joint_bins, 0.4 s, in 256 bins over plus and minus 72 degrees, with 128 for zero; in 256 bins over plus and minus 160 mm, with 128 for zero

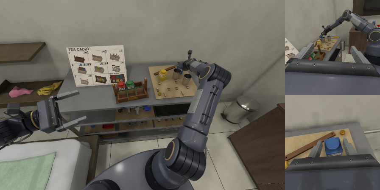R joints 43 51 7 54 21 12 131, 665 -655 107, 77 -30 -57, -36 -93 0, 61. L joints -2 7 -18 121 68 83 38, 364 95 329, 11 -99 -7, -98 -9 -20, 110. Torso joints 522. Base. Camera 43 -32 691, 58 -25 -77, -39 -92 0

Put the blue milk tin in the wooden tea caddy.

127 131 127 124 128 129 128 142 128 128 128 128 128 128 128 255 128 128 128 128
